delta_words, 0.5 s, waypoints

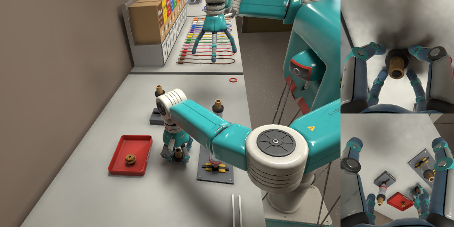R 129 307 726, 0 100 0, -16 0 -99, 126, tips 0 -73 123, 72 0 123, 0 72 123, -72 0 123. L -28 546 454, 1 100 0, -84 0 -54, 53, tips 0 33 123, 33 0 123, 0 -33 124, -33 0 124. Base. Camera 564, -6 63 78, 99 10 0

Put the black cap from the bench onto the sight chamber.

R right 0 L down 4 tipaway 0 close 13t500491500i491500500m500509500r510500500 B500500500
